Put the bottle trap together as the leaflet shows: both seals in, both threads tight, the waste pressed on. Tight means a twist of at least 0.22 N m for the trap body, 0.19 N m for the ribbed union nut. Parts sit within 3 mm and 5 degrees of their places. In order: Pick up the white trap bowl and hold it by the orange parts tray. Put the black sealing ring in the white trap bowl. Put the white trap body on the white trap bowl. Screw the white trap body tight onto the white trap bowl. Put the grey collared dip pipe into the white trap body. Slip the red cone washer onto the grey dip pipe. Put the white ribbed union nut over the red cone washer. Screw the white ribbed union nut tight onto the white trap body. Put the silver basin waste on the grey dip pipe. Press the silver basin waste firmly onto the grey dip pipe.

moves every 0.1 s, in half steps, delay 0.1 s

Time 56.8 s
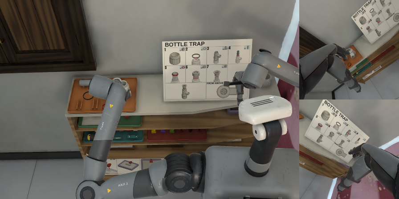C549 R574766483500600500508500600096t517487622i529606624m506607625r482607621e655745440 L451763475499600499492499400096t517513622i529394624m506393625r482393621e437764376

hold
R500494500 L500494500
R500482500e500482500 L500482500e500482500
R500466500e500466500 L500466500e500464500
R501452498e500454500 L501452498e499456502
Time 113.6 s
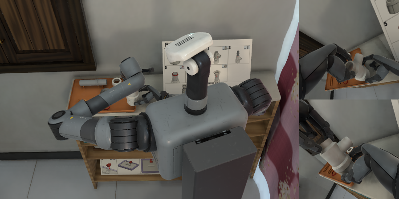C549 R465818526406530487486500599051t517512624i527580625m506579625r486542557e591781479 L461791527497600497515497401032t517476623i526429624m506428624r487460562e405747435

L500500500498606496500t502479494i499510498m500510497
L499500502498598496500t501482496i499509498m500509498r500499497
L497500500497594497500t501486496i499507498m500507498
L500500500497594497500t500487497i499508498r500499498
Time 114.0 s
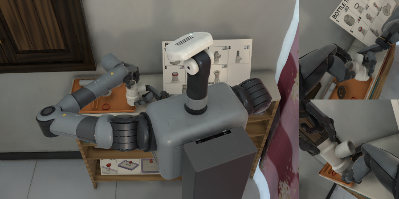C549 R465818526406530487486500599051t517512624i527580625m506579625r486542557e591780479 L462791526495600498441496420032t517477623i526428625m506428624r487460559e400736433

L502500501497598497500r500499499
L502500501497606497500t501482496i499509498m500509498r500499499
L503500500495614496500t501479495i499511498r500499499
L503500500495620496500t501478494m500510497r500499499
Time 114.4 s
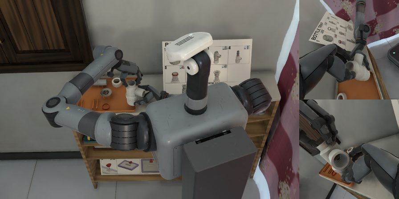C549 R465818526406530487486500599051t517512624i527580625m506579625r486542557e591780479 L462791526495600499402495480033t518478623i526429624m506428624r487458557e406735443

L503500500496622499500e581484596
L503500500496622499500t500488498i500506499m500506499
L504498498496622499500t500499500i500501500m500501500e588472578
L503500497496600499500t500501500i500499500m500499500r500501501e570462557
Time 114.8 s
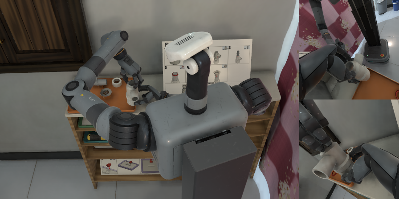C549 R465818526406530487486499599051t516512624i527580625m506579625r486542557e591780479 L462791526497600500422498563032t518477623i526429625m506428624r486457556e422734462

Rt506538490m500482495 L501498498499552502500t500501500i500498500m500498500
L500500497499516502500t500501500i500498500m500498500
L498500499t500502500i500497500m500497500
Lt499508500i501493500m500493500r500501503
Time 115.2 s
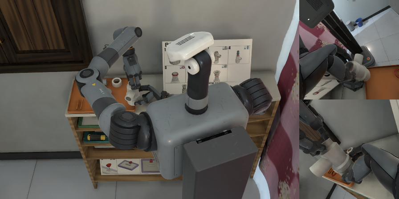C549 R465817526405530487486499599051t516512624i527580625m506579625r486542557e591780479 L462791526498600500458499591037t518480624i526426625m506426625r487458557e430729469

Lt499509500m500494500r500501505
Lt499506500r500502506
Lt500502500r500501506
L498500499502480501500t500499500
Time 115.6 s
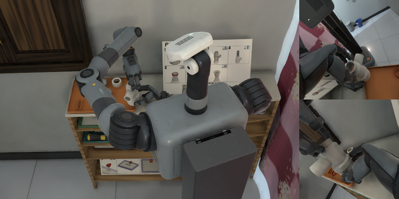C549 R465817526406530487486499599051t517512624i527580625m506579625r486542557e591780479 L462791526498600499458500591051t517488624i527420625m506420625r487460562e431729469

L498500499503438500500r500500503e457498474
L498500499503404500500
L497500497503392500500
L497498497503392500500e421496430
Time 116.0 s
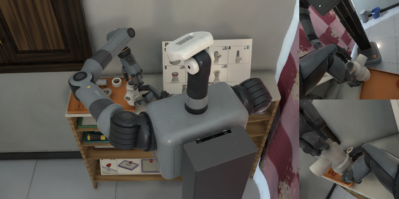C549 R465818526406530487486499599051t517512624i527580625m506579625r486542557e591780480 L462792526497600499420498559051t517487624i527420625m506419625r487460566e418730460

L498498499503392500500
L500498500503392500500e434478423
L500498500503394500500
L499498502503400500500
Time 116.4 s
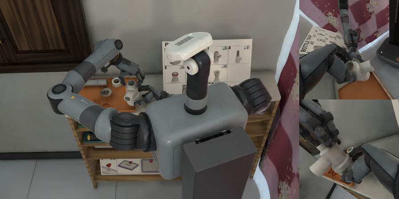C549 R465817526406530487486499599051t517512624i527580625m506579625r486542557e591780479 L462792526496600498400496493051t517487624i527420625m506419625r487460566e407727448

L500500500503410500500
L501498498504418501500
L503500497504418501500e484516463
L506500500503418500500e492564469
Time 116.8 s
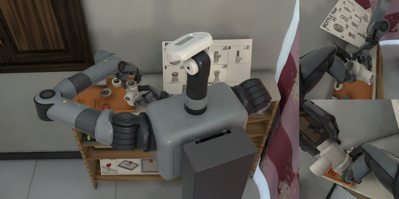C549 R465817526406530487486499599051t517512624i527580625m506579625r486542557e591780480 L461791527496600497428495431051t517487624i527420625m506419625r487460566e401721437

L503500500503412500500e501582480
L500498500506404502500
L500498500505396504500
L502498501503392503500
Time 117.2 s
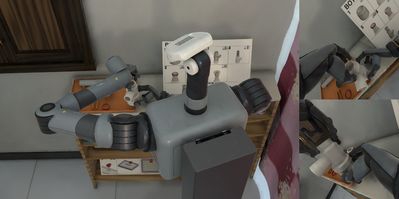C549 R465818526406530487486499599051t517512624i527580625m506579625r486542557e591780479 L461791527498600496485496401051t517487624i527420625m506419625r487460566e400735433

L502500501503390503500t500497500i500503500m500504500
L502502501503392505500t500491500i499509500m500509500e560542572
L502500501502402504500t500496500i500502500m500502500
L501498498502442504500t501484497i499507499m500507498r500499498
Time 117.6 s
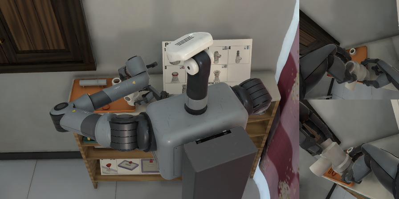C549 R465818526406530487486499599051t517512624i527580625m506579625r486542557e591780479 L461791527500600497561498421044t517484624i526423625m506423625r487460566e410745444

L501498498500490503500t500498500i500504500m500504500r500499500
L498500499499552502500t500497500r500500501
L498500499497598500500t500492499i500504499m500504499r500500501e440458441
L498500496497618497500t501476494i499509498m500509497r500500497
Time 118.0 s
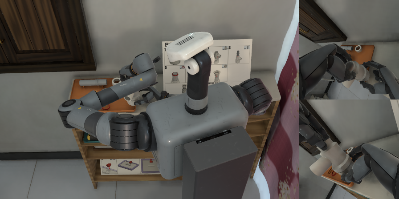C549 R465818526406530487486499599051t517512624i527580625m506579625r486542557e591781479 L461791527499600497568499427035t518479624i526428625m506427625r487460566e412747447

L500500497497618497500t502467488i499514496m500514494r500500497
L500500500500612497500t502470490i499513497m500513495r500500497e462448449
L502500501498606496500i499515497m500515495r500500497e474436472
L500500500498598496500t501474492i499514497
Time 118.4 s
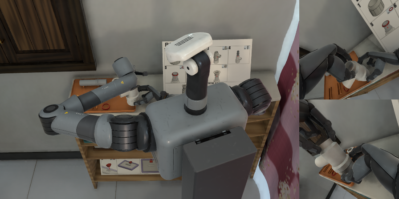C549 R465818526406530487486499599051t518512624i527580625m506579625r486542557e591780479 L461792527497600497480496402032t518476623i526428624m506427624r487460563e400732433

L499500502498590496500t501475492i499513497m500514496r500500497
Rt503538490 L497500500498586496500t501479494i499511498m500512497r500500497
L499500502500588497500t501481495i499510498m500510497
L502500501500590497500t501483496i499509498r500499497e523506546
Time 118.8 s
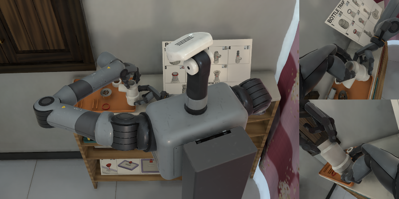C549 R465818526406530487486499599051t518512624i527580625m506579625r486542557e591780479 L461792527496600497429496430032t517476623i526428624m506427624r487460560e400727435

L503500500497594497500t500485497i499508499m500509498
L502500501497606497500i500507499e552518578
L502500501497616497500t500484496r500499499
L503500500497620497500
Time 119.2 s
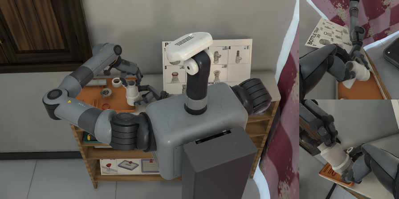C549 R465818526406530487486500599051t517512624i527580625m506579625r486542557e591780479 L461792526497600499400497494033t517477624i526428625m506427625r487459557e407729447

L503502500496622499500t500490498i500505499m500506498e591502588
L503500500496622499500t500498500i500501500m500501500
L504500498496608499500t500501500i500499500m500499500r500501501e580486558
L503500497497562500500t500501500i500498500m500498500
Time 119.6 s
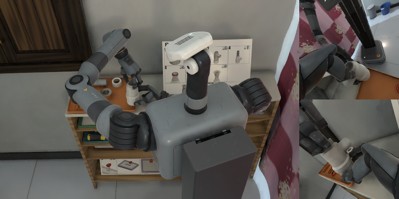C549 R465818526406530487486500599051t517512624i527580625m506579625r486542557e591780479 L461792526499600500432499574033t517478624i526428625m506427625r486458557e425731465

L498498499499520502500t500502500i500498500m500498500
L497500497t500502500i500498500m500497500
Lt499508500i501494500m500494500r500500502
Li501494500r500501505
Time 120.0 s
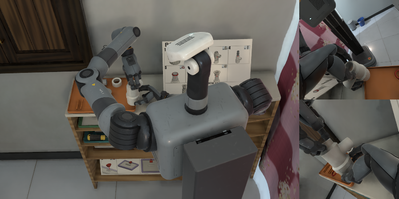C549 R465817526405530487486499599051t516512624i527580625m506579625r486542557e591780479 L461791526499600499455500589038t518480624i526426625m506425625r487459557e430729469

Lr500501505
Lr500501506
L500500500500488500500
L498500499502446501500r500500503
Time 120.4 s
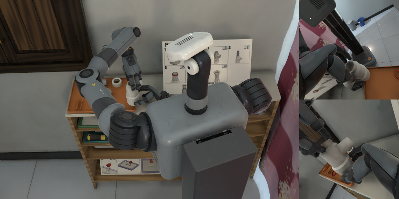C549 R465817526406530487486499599051t516512624i527580625m506579625r486542557e591780479 L462792526498600499455500589051t517487624i527420625m506419625r487460563e430729469

L498500499503408503500r500500502e432500453
L497498497503392503500
L497498497503390500500e419494428
L500500497503390500500
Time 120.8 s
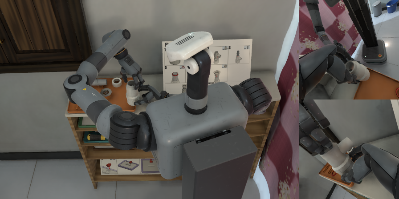C549 R465817526406530487486499599051t516512624i527580625m506579625r486542557e591780480 L461792526496600499414497551051t517487624i527420625m506419625r487460566e419729460

L501498498503390500500e431480417
L501498498504394501500
L501500498504400501500
L503500497503410500500e470468448
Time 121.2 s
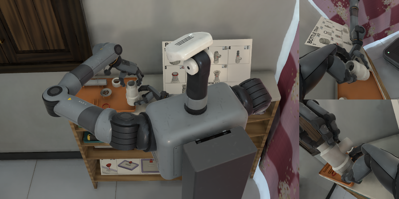C549 R465817526406530487486499599051t516512624i527580625m506579625r486542557e591780480 L461792527495600498404495472051t517487624i527420625m506419625r487460567e404725444

L503498497503418500500
L504498498503420500500e484518463
L504500498504416501500e490570465
L503500500504410501500e501584480
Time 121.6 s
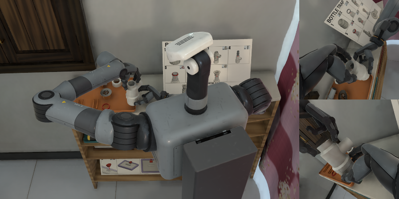C549 R465817526406530487486499599051t516512624i527580625m506579625r486542557e591780480 L461792526496600496440495420051t517487624i527420625m506419625r487460567e400723435

L500498500506402502500
L502498501505394504500
L503498503505390504500
L503498503505390504500t500498500i500502500m500502500
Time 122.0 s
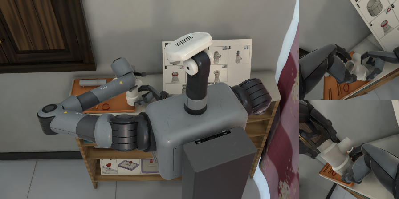C549 R465817526406530487486499599051t516512624i527580625m506579625r486542557e591780480 L461792526498600496507496400051t517487624i527420625m506419625r487460567e402738435

L502500501503390503500t500495500i500505500m500506500e562544572
L500500500502392504500
L500498500500426506500t500495500i500505500m500506500
L501498498500470503500t500496500i500505500m500506500
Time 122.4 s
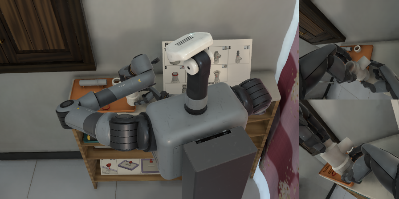C549 R465818526406530487486499599051t516512624i527580625m506579625r486542557e591780479 L461792527499600497582499442042t517483624i526424625m506425625r487460567e417749451

Lt500496500i500505500m500506500
Lt500496500i500505500m500506500
Lt500501500i500502500m500500499
Lt501488498i500505499m500506498r500500499
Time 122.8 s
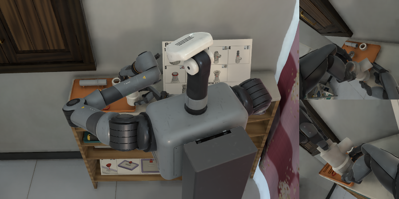C549 R465817526406530487486499599051t516512624i527580625m506579625r486542557e591780479 L461791526499600497585500448036t517481624i526429625m506429625r487460567e417749451

L502500501499502502500t502474493i499511497m500512495r500500497
L500500500500534500500t504462487i499517495m500518493
L500500500498574499500t503466488r500500497e447466455
L498500496497596497500t503466488i499518495m500518493r500500497
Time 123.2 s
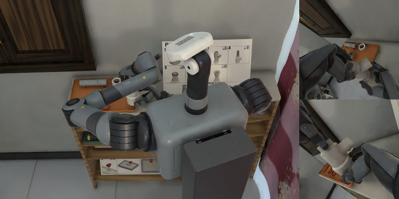C549 R465818527406530487486499599051t516512624i527580625m506579625r486542557e591780480 L461792527498600497575499434032t517478623i526430625m506430624r487460564e412746447

L498500496498604496500t503465488m500519493r500500497
L501500498498604496500r500500497e448458435
L501500498500604497500r500500497
L500500500500604497500
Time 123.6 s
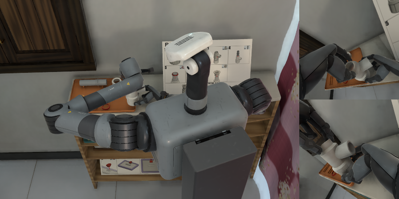C549 R465818526406530487486499599051t516512624i527580625m506579625r486542557e591780480 L461792527497600496518497402032t517478624i526430625m506430625r487460561e403740437

L500500500498604496500e483440489
L498500499497598497500t503464487r500499498
L497500500497590497500
L499500502497586497500
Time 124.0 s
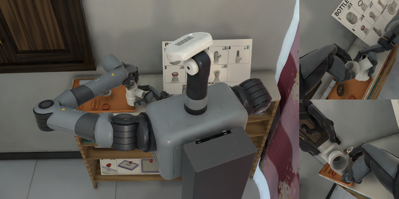C549 R465818526406530487486499599051t516512624i527580625m506579625r486542557e591780479 L461792526496600497446496416032t517478624i526430625m506430625r487460558e399728433

L500500500498588496500r500498499
L501500498498586496500
L503500500497574497500
L503500500498560499500
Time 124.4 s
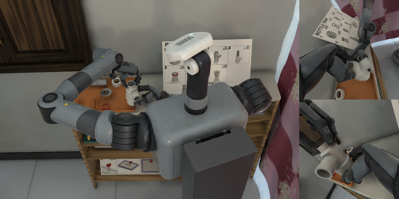C549 R465818526406530487486499599051t517512624i527580625m506579625r486542557e591780479 L461792526497600499406496465032t517478624i526430625m506430625r486458556e403728441

L503500500498552499500e527506539
L501502498497552500500
L500502500497552500500
L500502500498550499500
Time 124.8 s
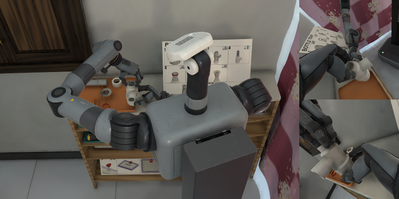C549 R465818526406530487486499599051t517512624i527580624m506579625r486542557e591781479 L462792526497600499400497506032t518478624i526430625m506430625r486457556e409731450

L501502498498550499500
L501500498497550500500t499464487
Rt506538490m499482495 L501500498499538502500
Ri499482498 L501500498500524500500i499519494m500514494e515490516
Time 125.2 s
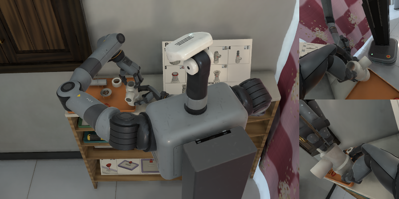C549 R465818526405530488487499599051t516512624i527580624m506579625r486542557e591781478 L461792526498600499409499541031t521479624i526429625m506433624r486457556e416732458

L498500499500518500500
L498500499499518502500t497464486
R500500500500500500500 L500500500500500500500
hold
